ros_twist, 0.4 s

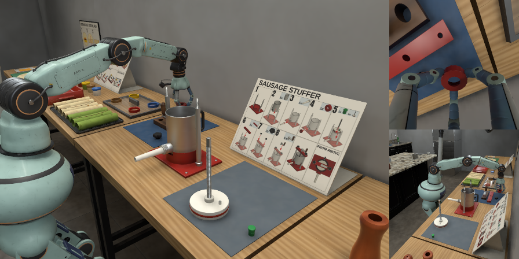R 686 123 66, 6 2 -100, 87 49 6, 44, tips 0 -30 146, 26 16 146, -26 14 146. Base. Camera -178 -1087 566, 56 73 -40, 78 -62 -3

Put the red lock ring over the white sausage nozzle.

twist: {linear: {x: -0.110, y: -0.011, z: 0.176}, angular: {x: 0.00, y: 0.00, z: 0.00}}
gripper: {position: 0.030}
thumb: {thumb_x: 0.000, thumb_y: 0.000, thumb_z: 0.000}
index: {index_x: 0.003, index_y: -0.002, index_z: 0.002}
middle: {middle_x: 0.000, middle_y: 0.002, middle_z: 0.000}
cmd_vel: {linear: {x: 0.000, y: 0.000}, angular: {z: 0.000}}
